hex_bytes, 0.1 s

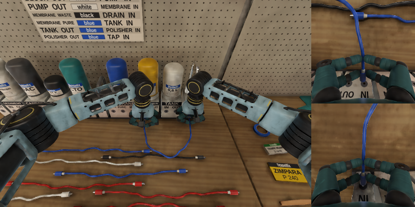R 151 526 409, 0 100 3, -100 0 1, 1, tips 19 -8 110, 19 9 110, -19 12 108, -19 -13 109. L -48 509 379, 0 100 3, -100 0 0, 1, tips 19 8 109, 19 -9 109, -19 -13 108, -19 13 109. Base. Head 0 45. Camera 570, 0 71 71, 100 0 0

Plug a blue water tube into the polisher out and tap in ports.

800800800800800800FFF8008008008008008008008008008008008008048007FE800800800FF8800800800800800800800800800800800800800800800800800
